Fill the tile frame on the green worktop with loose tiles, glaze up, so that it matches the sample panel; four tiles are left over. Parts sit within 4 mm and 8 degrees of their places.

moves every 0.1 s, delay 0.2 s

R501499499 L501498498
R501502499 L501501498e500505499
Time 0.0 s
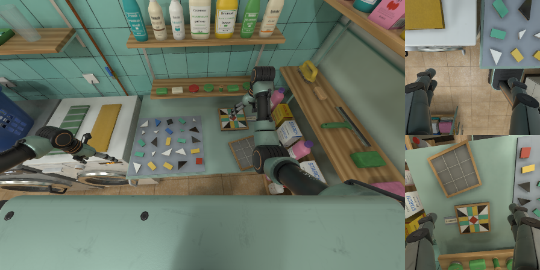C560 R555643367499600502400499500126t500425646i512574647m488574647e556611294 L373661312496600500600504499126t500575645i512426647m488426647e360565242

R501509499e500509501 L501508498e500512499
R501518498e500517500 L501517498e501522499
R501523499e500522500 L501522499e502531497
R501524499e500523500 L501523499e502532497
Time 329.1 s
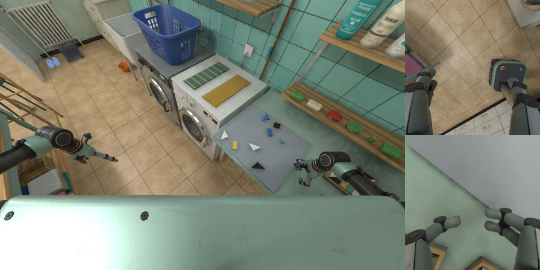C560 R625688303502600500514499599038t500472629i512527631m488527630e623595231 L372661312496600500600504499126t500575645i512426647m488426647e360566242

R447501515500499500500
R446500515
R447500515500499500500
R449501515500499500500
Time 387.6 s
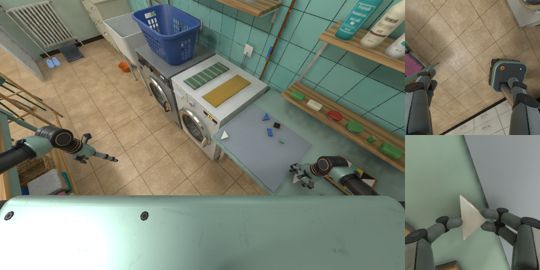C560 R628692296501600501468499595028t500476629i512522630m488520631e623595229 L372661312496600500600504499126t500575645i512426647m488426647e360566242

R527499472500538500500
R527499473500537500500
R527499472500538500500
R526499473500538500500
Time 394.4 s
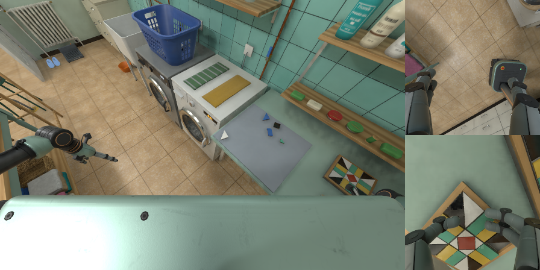C560 R665689265501600498598499520038t500471629i512527631m488527630e636563233 L372661312496600500600504499126t500575645i512426647m488426647e360566242

R489498510500502500500
R480498518500503500500
R472500524500504500500
R464500530500505500500
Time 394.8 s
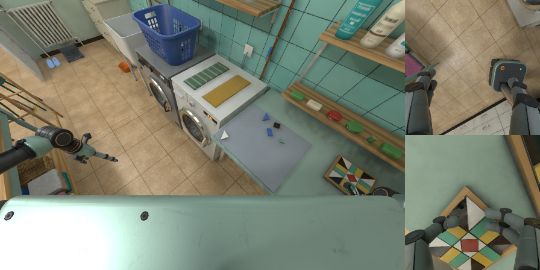C560 R662689268501600498598499518038t500471629i512527631m488527630e636562235 L372661312496600500600504499126t500575645i512426647m488426647e360566242

R461500533500506500500
R459498536500506500500
R460498537501506500500
R460498536501506500500
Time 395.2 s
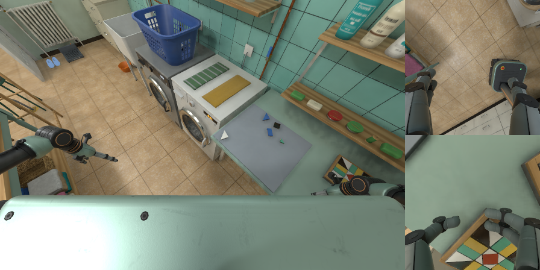C560 R648689281501600498599499511038t500471629i512527631m488527630e636566234 L372661312496600500600504499126t500575645i512426647m488426647e360566242

R458499535500506500500
R457499535500505500500
R456498536500505500500
R458498536501506500500
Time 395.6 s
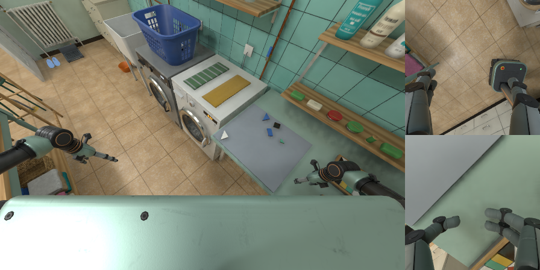C560 R631689296501600498600499503038t500471629i512527631m488527630e630582229 L372661312496600500600504499126t500575645i512426647m488426647e360566242

R458499536501506500500
R458500533500506500500
R456500532500506500500
R457500532500505500500
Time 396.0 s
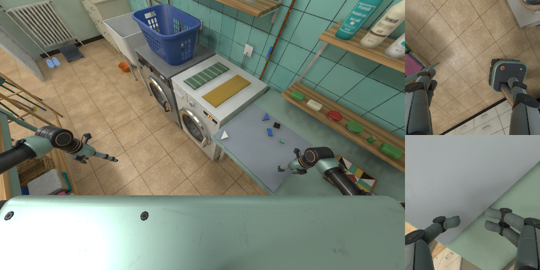C560 R614688311501600498600499495038t500471629i512527631m488527630e617603232 L372661312496600500600504499126t500575645i512426647m488426647e360566242

R457499533500505500500
R458499533500506500500
R460501532500506500500
R460501533500506500500
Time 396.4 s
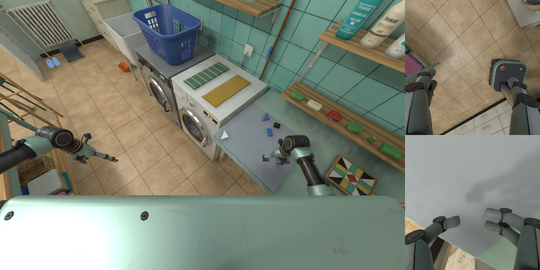C560 R597688324500600498599499487038t500471629i512527631m488527630e598619241 L372661312496600500600504499126t500575645i512426647m488426647e360566242

R458501534500506500500
R457499534501505500500
R456499534501505500500
R458499532500506500500
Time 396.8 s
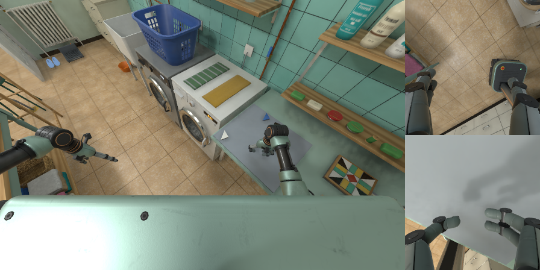C560 R580689338500600498598499478038t500471629i512527631m488527630e580626255 L372661312496600500600504499126t500575645i512426647m488426647e360566242

R457499532500506500500
R457499531500506500500
R456500531501506500500
R456502530501506500500
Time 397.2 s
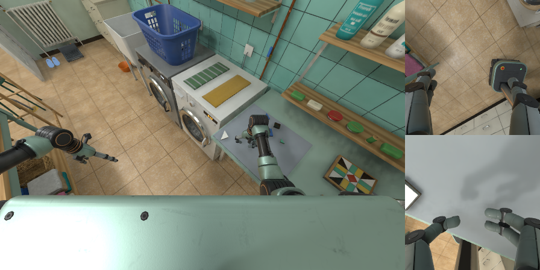C560 R562689351500600498596499471038t500471629i512527631m488527630e563626268 L373661312496600500600504499126t500575645i512426647m488426647e360566242

R456504529501505500500
R459505527500505500500
R467506522500504500500
R481506513501503500500
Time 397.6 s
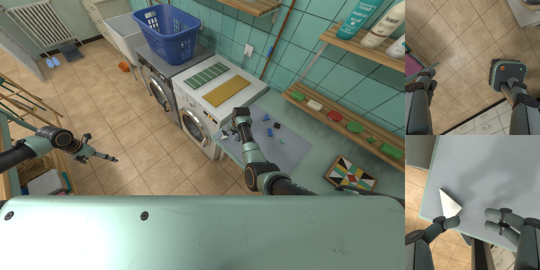C560 R544690364500600498593499463038t500471629i512527631m488527630e550619282 L373661312496600500600504499126t500575645i512426647m488426647e360566242

R493505504
R499503499
hold
hold
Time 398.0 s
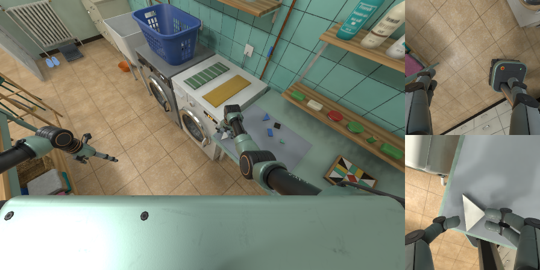C560 R537693368500600498592499460038t500471629i512527631m488527630e545613290 L373661312496600500600504499126t500575645i512426647m488426647e361565241

hold
hold
hold
hold
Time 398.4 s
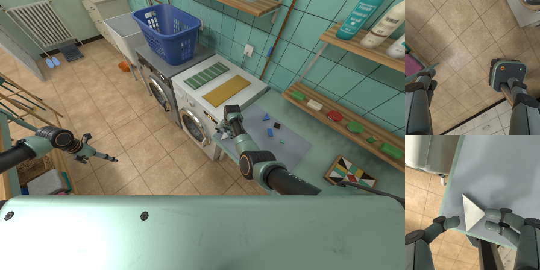C560 R536693369500600498592499460038t500471629i512527631m488527630e545613290 L373661312496600500600504499126t500575645i512426647m488426647e360565242

R502499498
hold
R502499499
hold
hold
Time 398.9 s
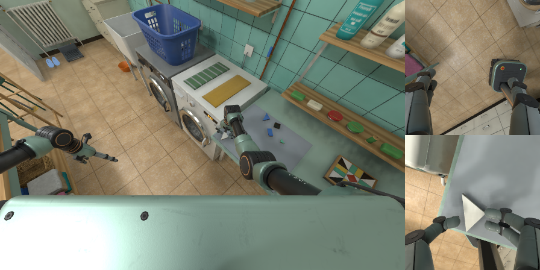C560 R537693369500600498592499460038t500471629i512527631m488527630e545613290 L373661312496600500600504499126t500575645i512426647m488426647e360565242

R501501498
R501503498
R501506498
R501508499500499500500
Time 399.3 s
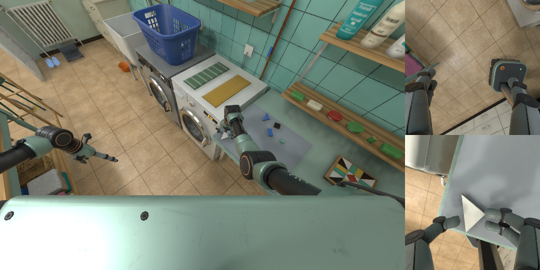C560 R537694368500600498592499460038t500471629i512527631m488527630e545613290 L373661312496600500600504499126t500575645i512426647m488426647e360565242

R501509498
R501508499
R501506498
R501503499
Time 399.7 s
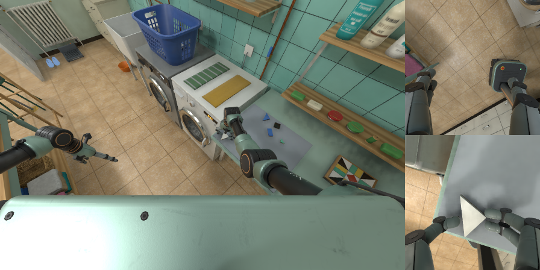C560 R537697368500600498592499461038t500471629i512527631m488527630e546612291 L373661312496600500600504499126t500575645i512426647m488426647e360565242

hold
R500501499
hold
R500500499
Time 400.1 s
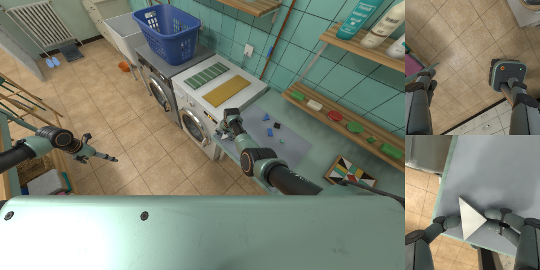C560 R537699368500600498592499461038t500471629i512527631m488527630e546612293 L373661312496600500600504499126t500575645i512426647m488426647e360565242

Rt500504500i500496500m500496500
Rt500505500i500495500
Rm500495500
R501500499i500495500m500496500
Rt500502501i500499501m500496501
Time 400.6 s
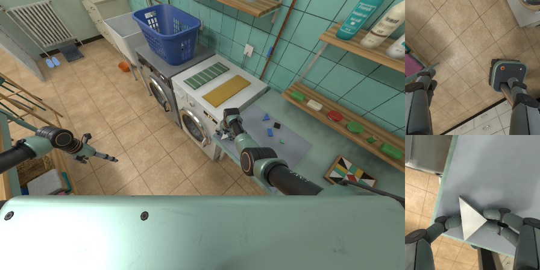C560 R537699368500600498592499461032t500475629i512524630m488524630e546611293 L373661312496600500600504499126t500575645i512426647m488426647e361566242

Rt500498500m500500501
Rt500500499i500499500m500499500
Rt500501499i500498499m500499499
hold
Rt500504499i500497499m500498499
Ri500497500
hold
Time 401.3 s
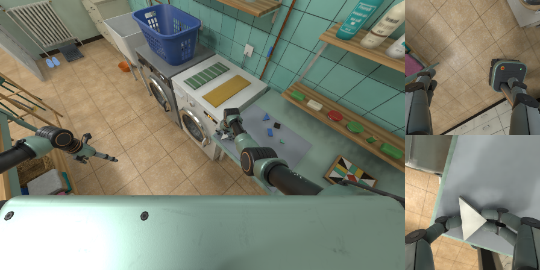C560 R537699368500600498592499461028t500476629i512522630m488521630e546611293 L373661312496600500600504499126t500575645i512426647m488426647e361566242

R501499499m500497500
R501497499
R501494499
R500491499
R500490498
R501489498
R505491496
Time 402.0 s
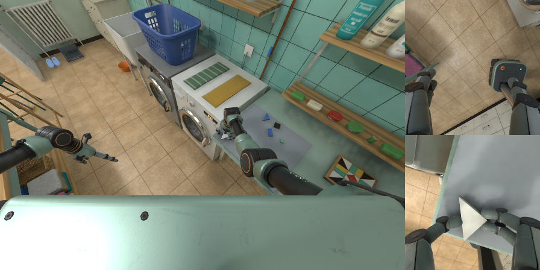C560 R537697368500600498592499461028t500476629i512522631m488521631e546612292 L373661312496600500600504499126t500575645i512426647m488426647e360565242

R509493494500501500500
R517496488500503500500
R524497484500504500500
R530498479500505500500
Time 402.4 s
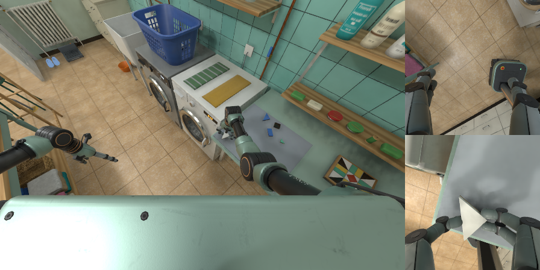C560 R538694367500600498592499460028t500476629i512522631m488521631e546614289 L373661312496600500600504499126t500575645i512426647m488426647e361565242

R533497477500505501500
R534498475500505500500
R533499475500505500500
R532500475500506500500
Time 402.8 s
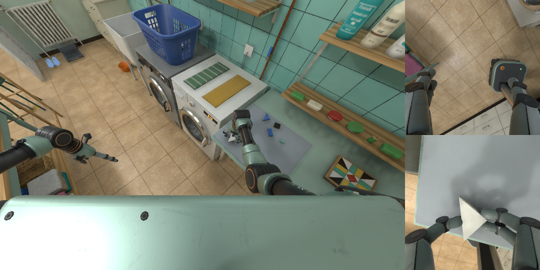C560 R549693360500600498589499455028t500476629i512521631m488521631e552621279 L373661312496600500600504499126t500575645i512426647m488426647e360565242

R533500474500506500500
R532500475499506500500
R532500476499505500500
R533499476500505500500
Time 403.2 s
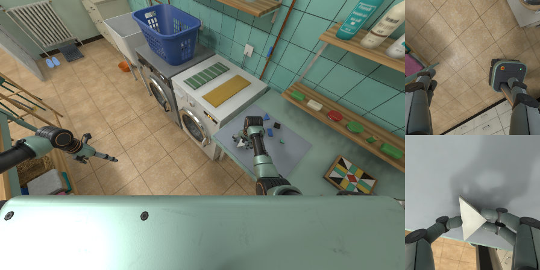C560 R562693350500600499585499448028t500476629i512521631m488521631e561626268 L373661312496600500600504499126t500575645i512426647m488426647e360566242

R533498475500505500500
R532498475500506500500
R533499475500506500500
R533500475500506500500
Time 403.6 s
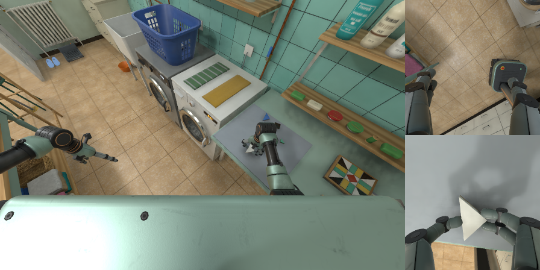C560 R575693340500600498581499442028t500476629i512521631m488521631e571627259 L372661312496600500600504499126t500575645i512426647m488426647e360566242

R533500475500505500500
R532499474500505501500
R532498474500506501500
R532499473500506500500
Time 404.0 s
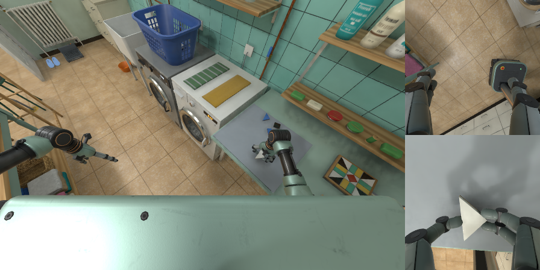C560 R589693330500600498576499435028t500476629i512521631m488521631e584625249 L372661312496600500600504499126t500575645i512426647m488426647e360566242

R531500474500505500500
R530500474500505500500t500502500i500497499
R529500477500505500500
R519500485
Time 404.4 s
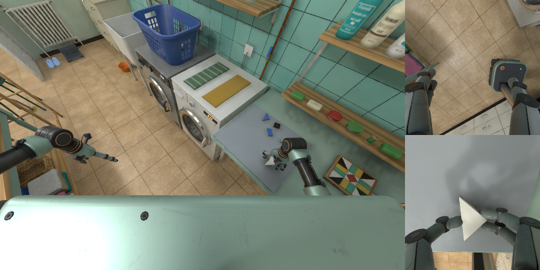C560 R601693320499600498571499429028t500476629i512521631m488521631e598619240 L372661312496600500600504499126t500575645i512426647m488426647e360566242

R508500493
R500500499500501500500
hold
hold
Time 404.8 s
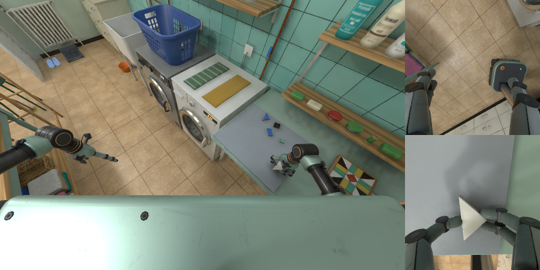C560 R609693314499600499568500426028t500475630i512521631m488521631e606613236 L372661312496600500600504499126t500575645i512426647m488426647e360566242

hold
hold
R513499489500502500500
R524498479500504500500
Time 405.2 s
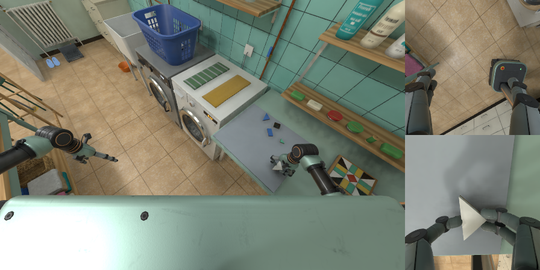C560 R609693314499600498567499426028t500475630i512521631m488521631e606614235 L372661312496600500600504499126t500575645i512426647m488426647e360566242

R531499473500505500500
R531499473500505501500
R531499473500506500500
R530499473500506500500
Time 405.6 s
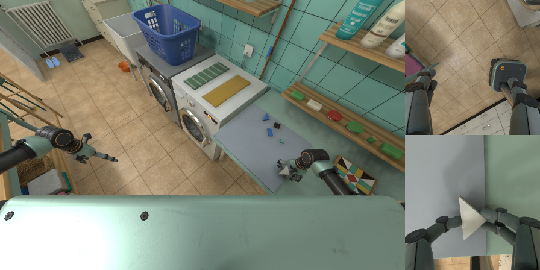C560 R618693306499600498563499422028t500475630i512521631m488521631e613606231 L372661312496600500600504499126t500575645i512426647m488426647e360566242

R529500473500506500500
R530499472500505500500
R531499472500505500500
R532499472500505500500
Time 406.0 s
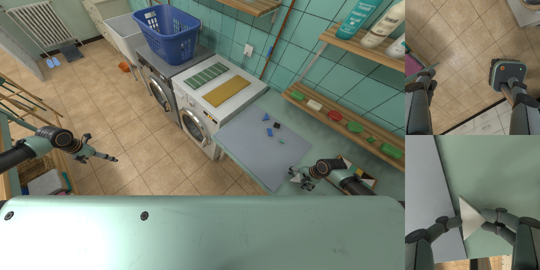C560 R631693295499600498556499417028t500475630i512521631m488521631e623593227 L372661312496600500600504499126t500575645i512426647m488426647e360566242

R530499473500506500500
R530499472500506500500
R529500473500506500500
R530500472500505500500
